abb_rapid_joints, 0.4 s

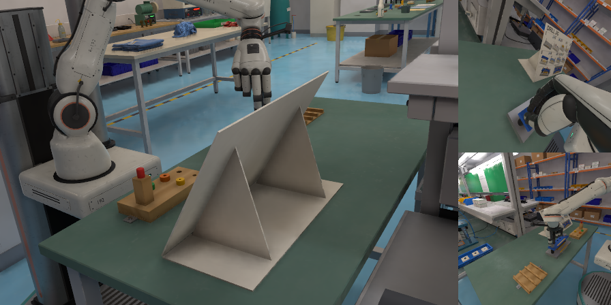R joints -62 21 91 -67 108 91, 414 394 108, 0 -1 -100, 55 -83 1, 4, tips 32 54 174, 32 76 176, 8 82 177, -14 60 82, -31 59 74. Torso joints 375. Base. Camera 1080 -645 465, -57 73 -37, 81 59 -7
MoveAbsJ [-62.1,20.7,90.7,-66.8,108.0,90.8], vmax, fine, tool0;
g_MoveTo 3.8;
Set_thumb [32.3,53.9,174.2];
Set_index [32.3,75.6,175.7];
Set_middle [8.4,82.5,177.0];
Set_ring [-14.4,59.8,81.6];
Set_little [-30.8,58.6,73.8];
Set_torso [375.1];
Set_base [0.0,0.0,0.0];

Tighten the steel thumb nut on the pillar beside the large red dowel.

MoveAbsJ [-62.1,21.0,91.0,-66.3,108.1,90.4], vmax, fine, tool0;
g_MoveTo 49.9;
Set_thumb [17.8,28.1,176.4];
Set_index [33.6,99.9,178.1];
Set_middle [8.5,99.9,177.6];
Set_ring [-14.3,56.9,93.7];
Set_little [-30.3,56.3,83.6];
Set_base [-0.1,0.1,0.0];
